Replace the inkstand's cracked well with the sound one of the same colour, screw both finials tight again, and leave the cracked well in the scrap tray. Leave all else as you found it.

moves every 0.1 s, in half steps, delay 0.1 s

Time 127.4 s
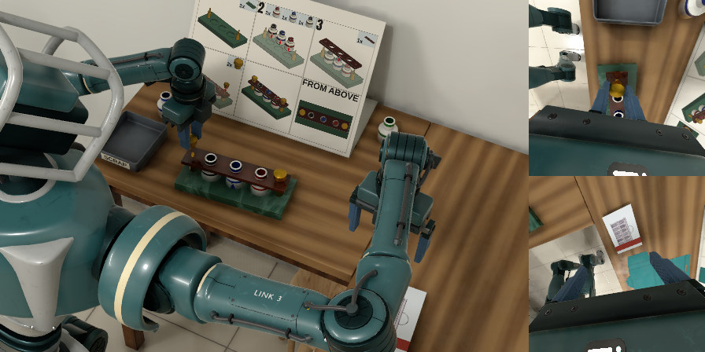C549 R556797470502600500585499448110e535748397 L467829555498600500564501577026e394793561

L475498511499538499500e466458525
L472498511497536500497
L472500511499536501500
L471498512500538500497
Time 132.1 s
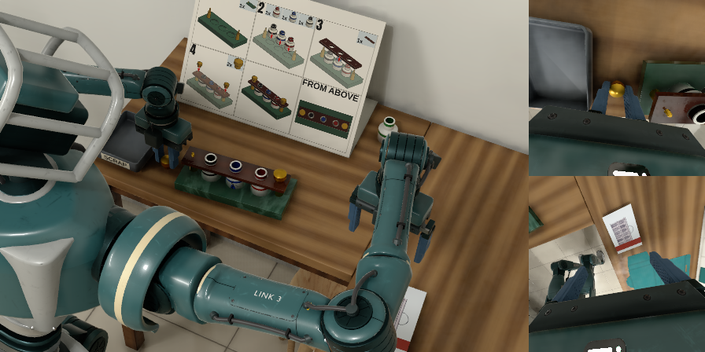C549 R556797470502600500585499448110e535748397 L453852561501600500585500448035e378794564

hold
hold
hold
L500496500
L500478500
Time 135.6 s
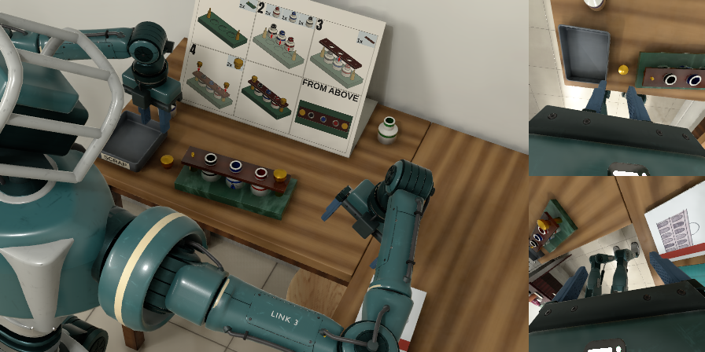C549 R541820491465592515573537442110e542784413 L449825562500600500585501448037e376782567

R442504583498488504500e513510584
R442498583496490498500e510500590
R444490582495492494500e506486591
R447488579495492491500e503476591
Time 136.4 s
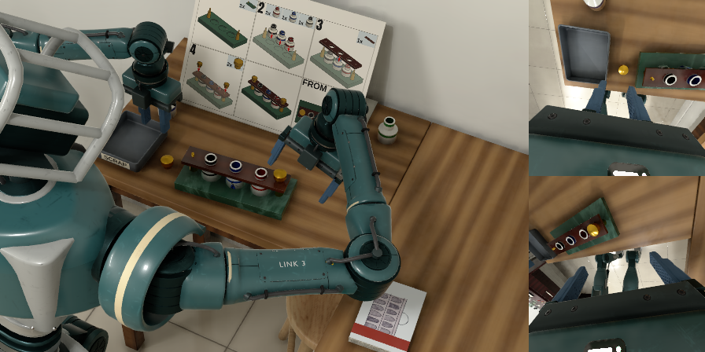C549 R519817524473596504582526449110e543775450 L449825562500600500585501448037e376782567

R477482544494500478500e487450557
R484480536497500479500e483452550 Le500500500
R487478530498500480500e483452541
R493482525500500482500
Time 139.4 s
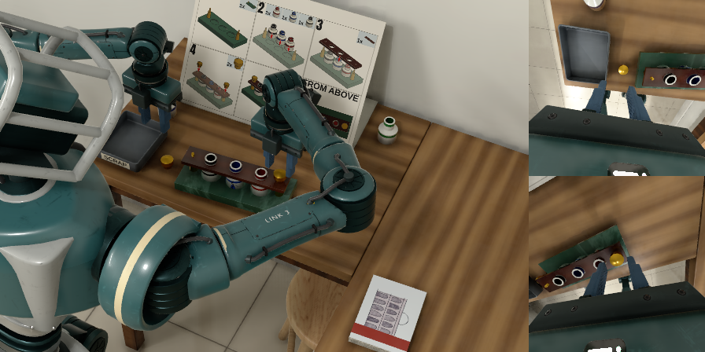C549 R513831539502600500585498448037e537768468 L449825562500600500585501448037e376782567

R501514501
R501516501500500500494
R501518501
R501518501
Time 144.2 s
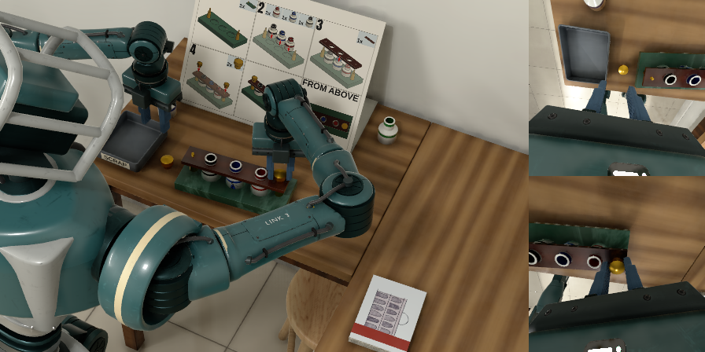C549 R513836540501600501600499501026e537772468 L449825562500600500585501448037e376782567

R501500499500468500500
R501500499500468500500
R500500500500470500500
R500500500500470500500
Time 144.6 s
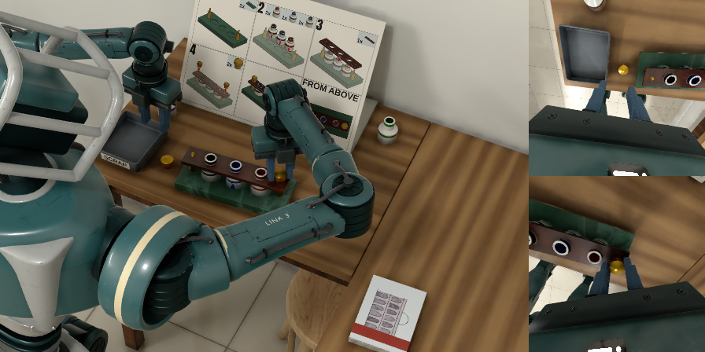C549 R513836540501600501597499524026e537772468 L449825562500600500585501448037e376782567

R500500500500468500500
R500500500500468500500
R500500500500476500500
hold
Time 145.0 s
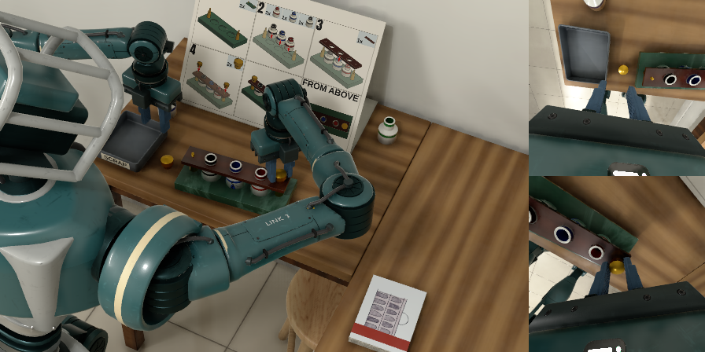C549 R513836540501600502589499546026e537772468 L449825562500600500585501448037e376782567

hold
hold
R500500500500484500500
R500500500500454500500
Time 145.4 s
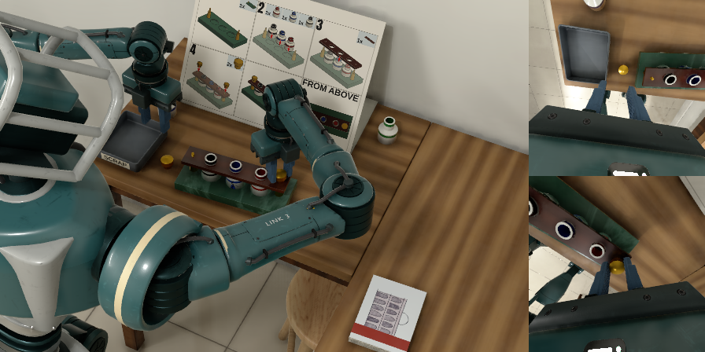C549 R513836540501600502587499549026e537772468 L449825562500600500585501448037e376782567

R500500500500434500500
R500500500500428500500
R500500500500428500500
R500500500500428500500
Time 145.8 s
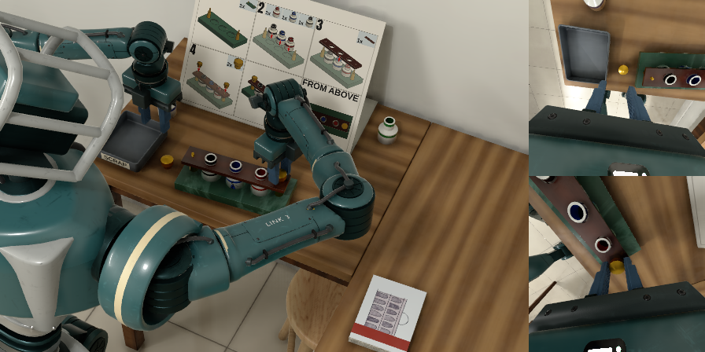C549 R512836540500600502555499583026e537773468 L449825562500600500585501448037e376782567

R500500500500426500500
R500500500500426500500
R500500500500426500500
R501500499500428500500
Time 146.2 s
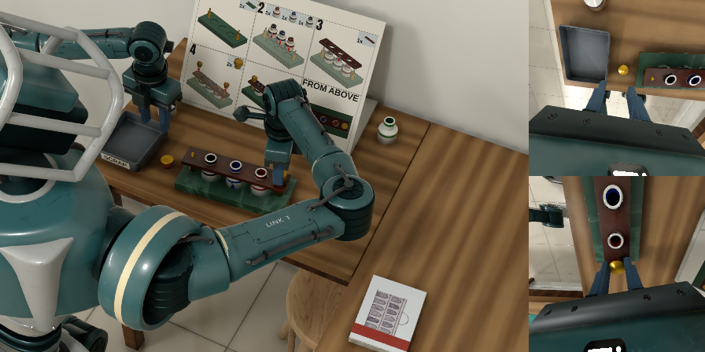C549 R512836539499600501504499600026e536773468 L449825562500600500585501448037e376782567

R501500499500428500500
R500500500500428500500
R500500500500426500500
R500500500500426500500
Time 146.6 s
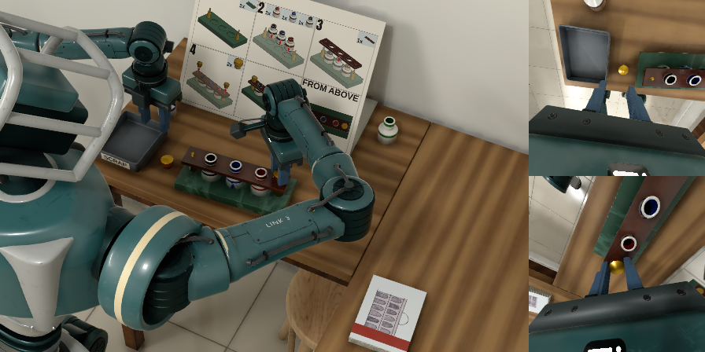C549 R512836538498600501452499588026e536774468 L449825562500600500585501448037e376782567

R500500500500426500500
R500500500500428500500
R500500500500428500500
R500500500500426500500
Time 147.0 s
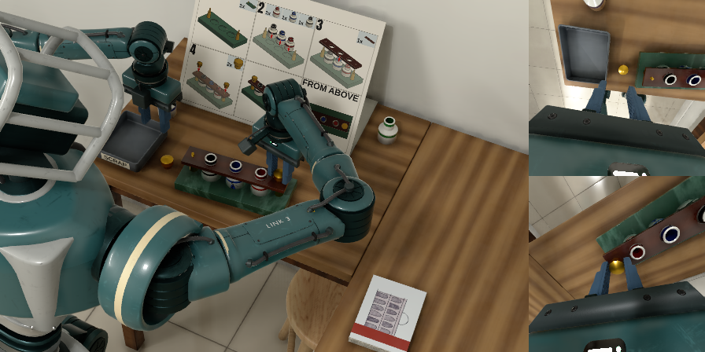C549 R512836538498600499410499545026e537774468 L449825562500600500585501448037e376782567

R500500500500442500500
R500500500500472500500
hold
hold
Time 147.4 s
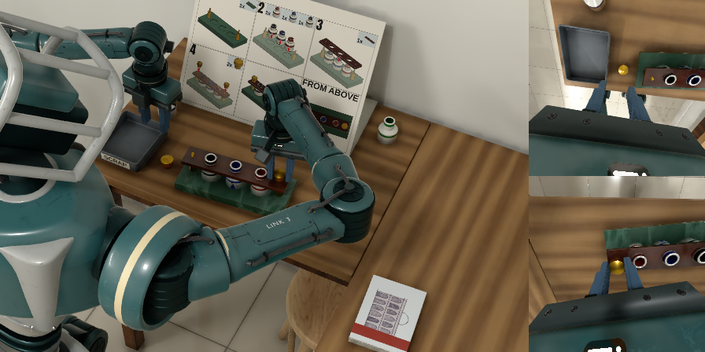C549 R512836538499600499402499519026e537774468 L449825562500600500585501448037e376782567

hold
hold
R500498500
hold
R500496500
hold
R500500500
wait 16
R500500500500500500514
hold
hold
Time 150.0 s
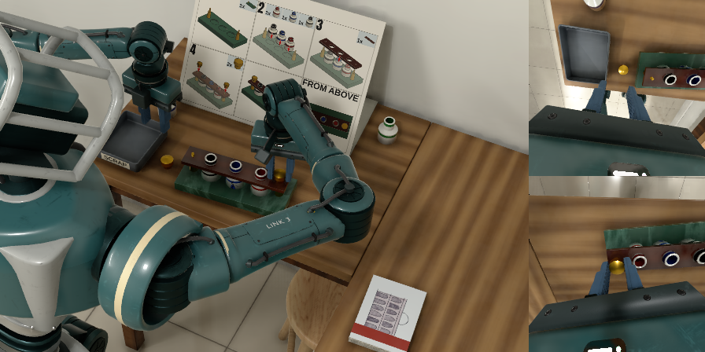C549 R512836538499600499402499520030e537774468 L449825562500600500585501448037e376782567

hold
hold
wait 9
R500500500500508500500
R500500500500530500500
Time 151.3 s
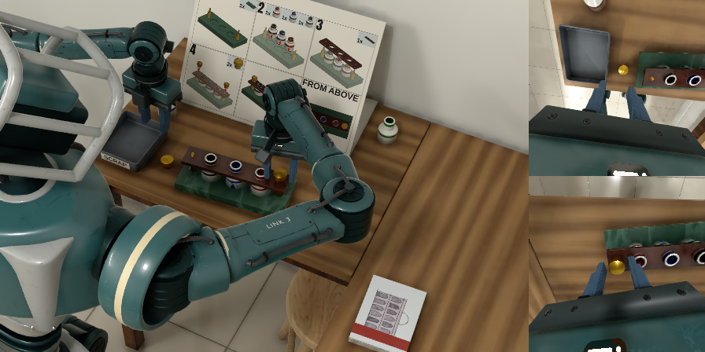C549 R512836538499600499402499520040e537774468 L449825562500600500585501448037e376782567

R500500500500552500500
R500500500500562500500
R501500501500562500500
R501500501500562500500
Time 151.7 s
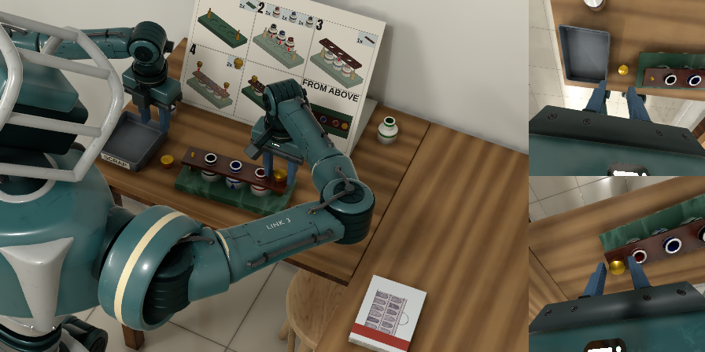C549 R512836538498600500417499555040e536775467 L449825562500600500585501448037e376782567

R500500500500562500500
R500500500500562500500
R500500500500562500500
R500500500500562500500
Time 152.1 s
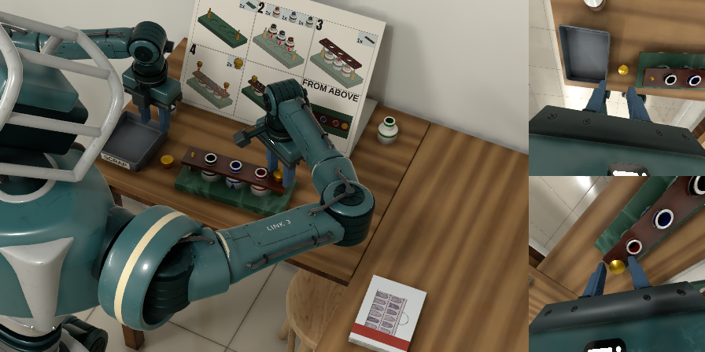C549 R512836538498600501450499587040e536776467 L449825562500600500585501448037e376782567

R500500500500562500500
R500500500500562500500
R500500500500564500500
R499500501500564500500
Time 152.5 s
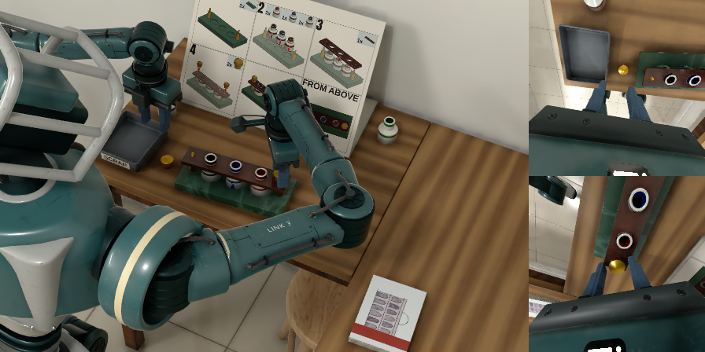C549 R512836539499600501494499600040e536778467 L449825562500600500585501448037e376782567

R499500501500562500500
R500500500500562500500
R500500500500562500500
R500500500500562500500
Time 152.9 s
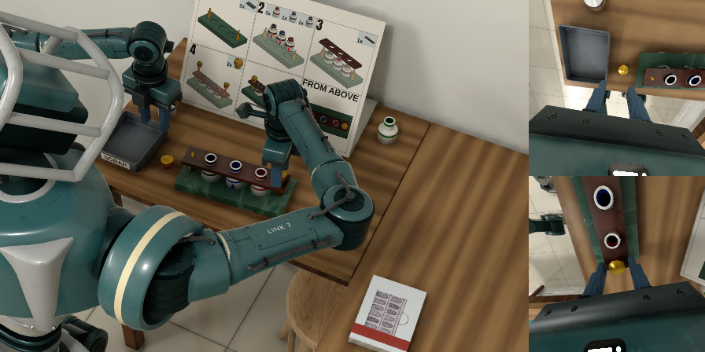C549 R512836539499600502540498592040e536779467 L449825562500600500585501448037e376782567

R500500500500562500500
R500500500500562500500
R500500500500562500500
R500500500500562500500
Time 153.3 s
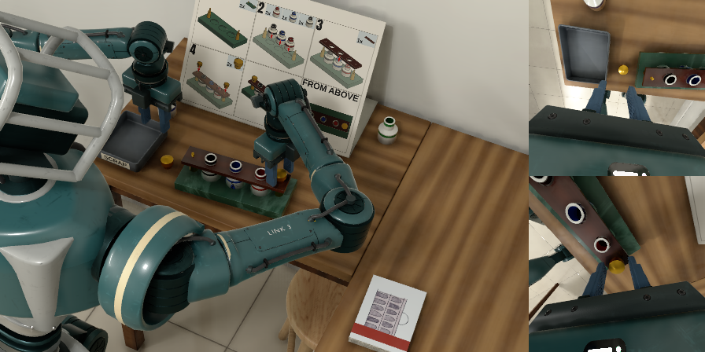C549 R513836540500600502577498564040e536780467 L449825562500600500585501448037e376782567

R500500500500562500500
R500500500500562500500
R500500500500562500500
R500500500500562500500
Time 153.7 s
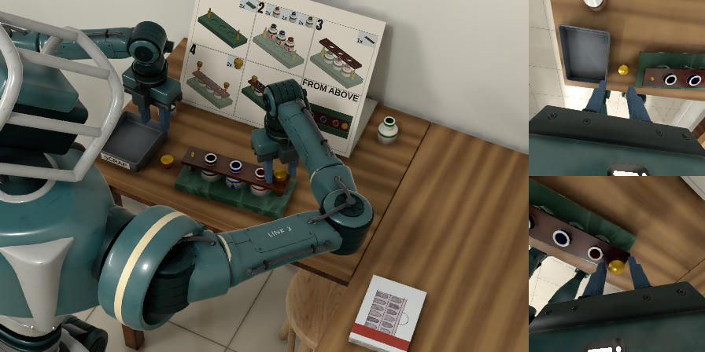C549 R513836540501600502597498523040e536782467 L449825562500600500585501448037e376782567

R499500499500562500500
R499500499500556500500
R500500500500532500500
hold
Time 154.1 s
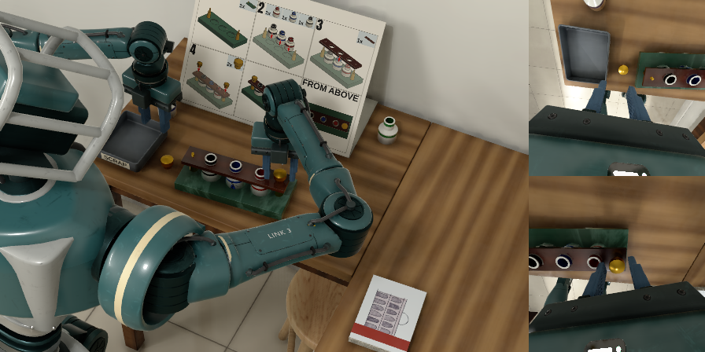C549 R513836539502600501598498481040e536783467 L449825562500600500585501448037e376782567

hold
hold
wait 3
R500500503500500500495
hold
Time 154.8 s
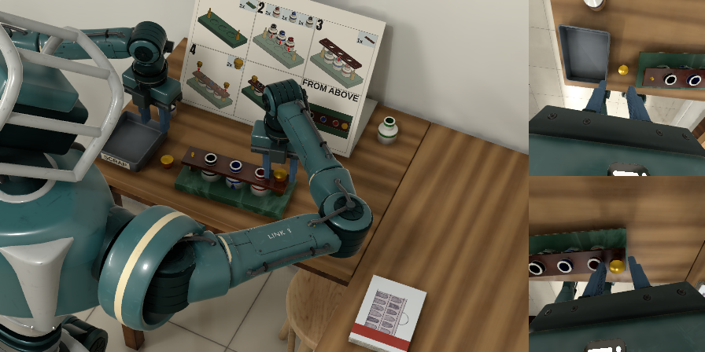C549 R513836539502600501598498480037e536783467 L449825562500600500585501448037e376782567

R500500500500500500495
R501500499500500500495
R501500499500500500495
R500500500500500500495
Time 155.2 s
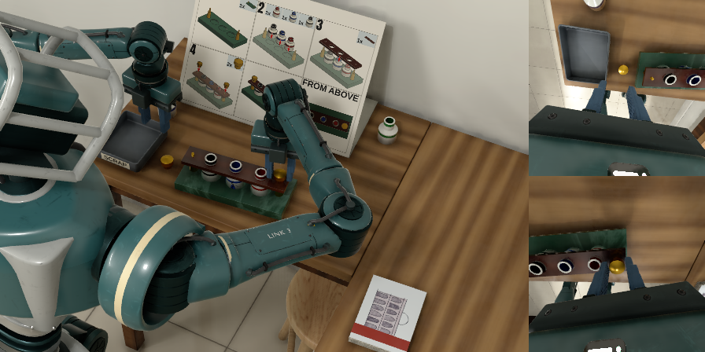C549 R514836539502600501598498480027e536783467 L449825562500600500585501448037e376782567

R500500500500500500495
hold
R500500500500500500495
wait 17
R500500500500490500500
R500500500500460500500
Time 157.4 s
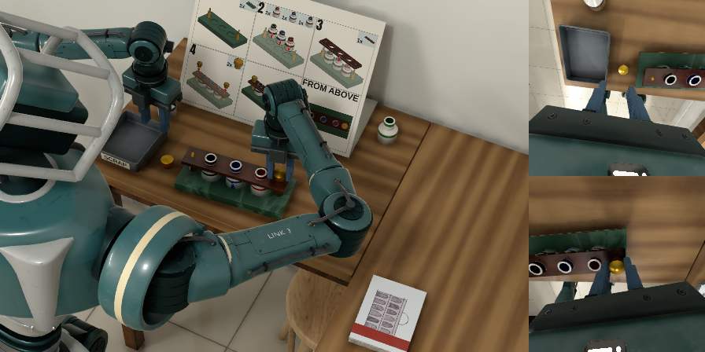C549 R514836539502600501598498481026e536783467 L449825562500600500585501448037e376782567

R500500500500434500500
R500500500500422500500
R500500500500420500500
R500500500500420500500
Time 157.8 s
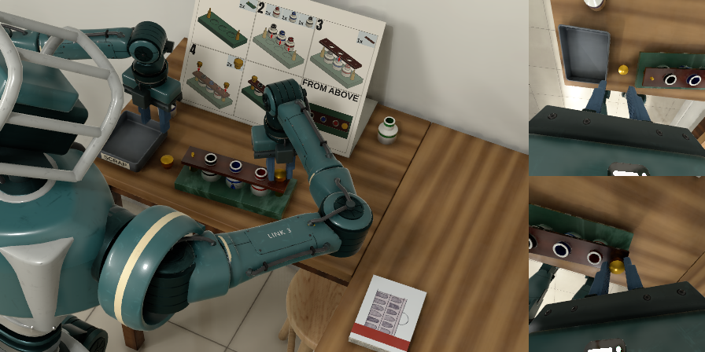C549 R513836540501600502596498529026e536782467 L449825562500600500585501448037e376782567

R500500500500418500500
R500500500500418500500
R500500500500420500500
R500500500500420500500
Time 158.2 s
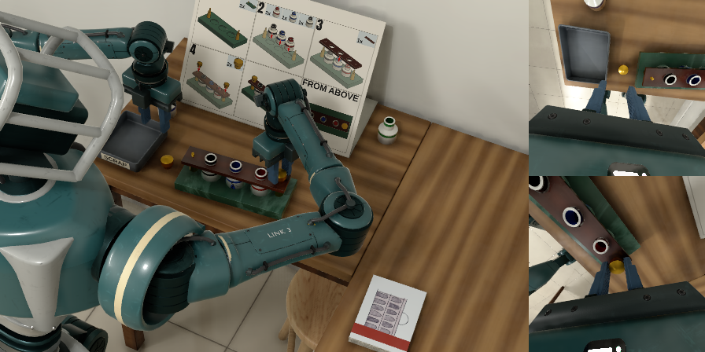C549 R512836540500600502563498578026e536782467 L449825562500600500585501448037e376782567

R500500500500420500500
R500500500500418500500
R500500500500420500500
R500500500500420500500
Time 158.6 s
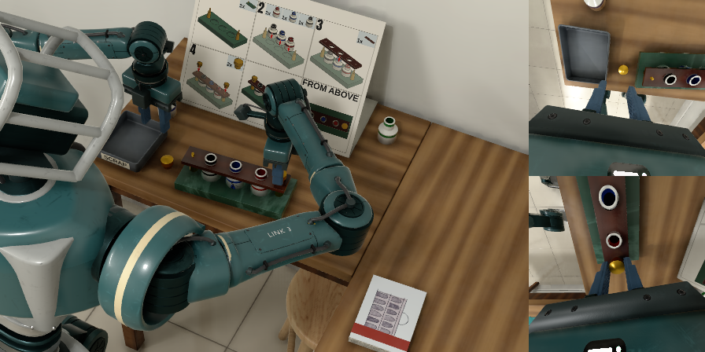C549 R512836539499600502508498600026e536781467 L449825562500600500585501448037e376782567

R500500500500420500500
R500500500500418500500
R500500500500418500500
R500500500500420500500
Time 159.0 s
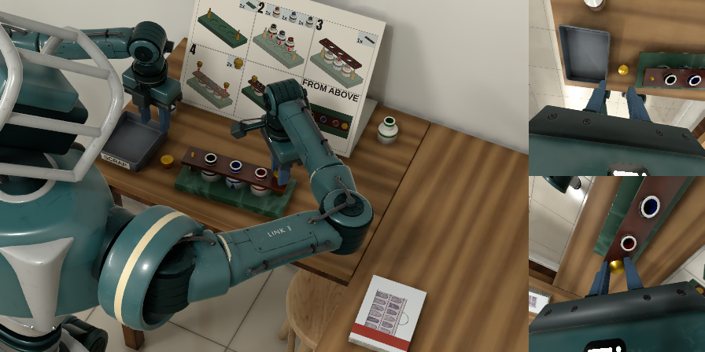C549 R512836538498600501450498587026e536781467 L449825562500600500585501448037e376782567

R500500500500420500500
R500500500500420500500
R500500500500420500500
R500500500500428500500
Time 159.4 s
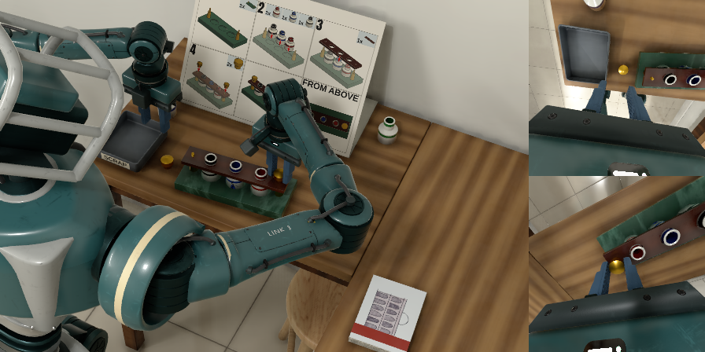C549 R512836538498600499410498544026e536780467 L449825562500600500585501448037e376782567

R500500500500458500500
hold
hold
hold
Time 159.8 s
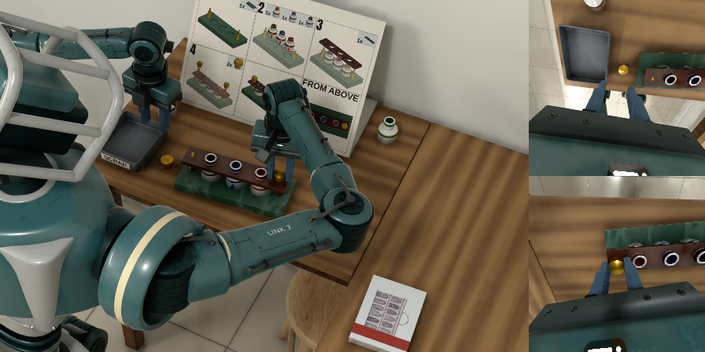C549 R512836538498600499402499520026e536780467 L449825562500600500585501448037e376782567

hold
R500498500
hold
hold
R500496500
R500500500
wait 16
R500500500500500500515
hold
hold
hold
hold
hold
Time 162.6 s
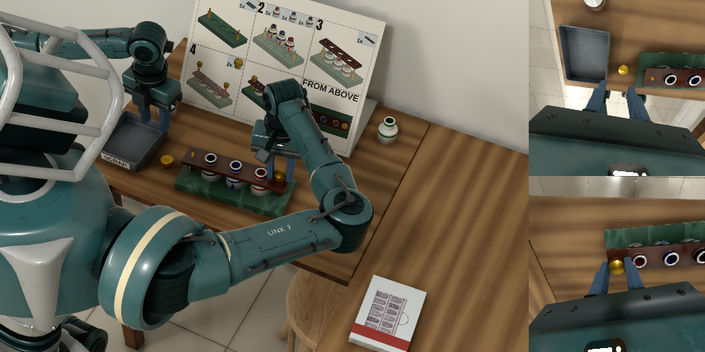C549 R512836538498600499402498520036e536780467 L449825562500600500585501448037e376782567

hold
hold
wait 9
R500500500500506500500
R500500500500528500500
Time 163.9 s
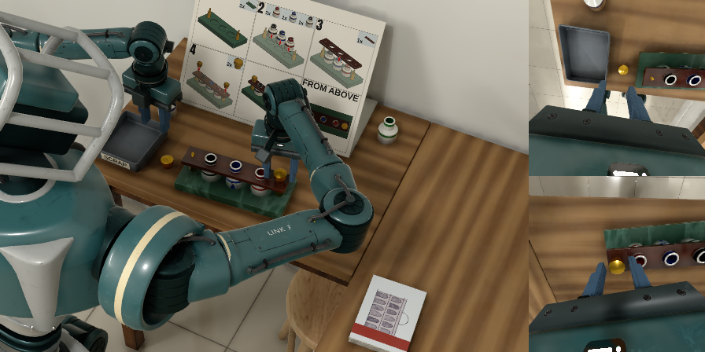C549 R512836538498600499402498522041e536780467 L449825562500600500585501448037e376782567

R500500500500550500500
R500500500500562500500
R500500500500562500500
R500500500500562500500
